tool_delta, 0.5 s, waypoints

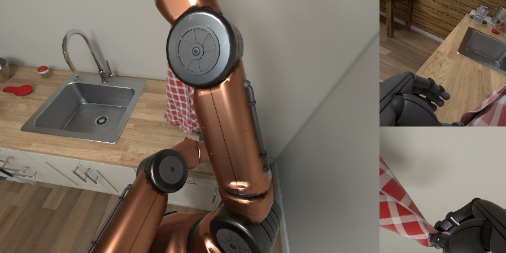R -7 39 559, 95 24 19, -20 0 98, 0, tips 13 38 103, 19 43 106, 4 36 104, -11 38 102. L 11 627 432, -30 46 84, 85 -27 45, 36, tips 13 -15 104, 18 -63 105, 3 -63 105, -10 -64 102. Head -36 52. Camera 750, 0 79 61, 100 0 0

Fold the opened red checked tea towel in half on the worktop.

R500500500500500500501t506534476i496477486m501490493r500500500 L498503535500500500501t500500500i500500499m500500500r500500500
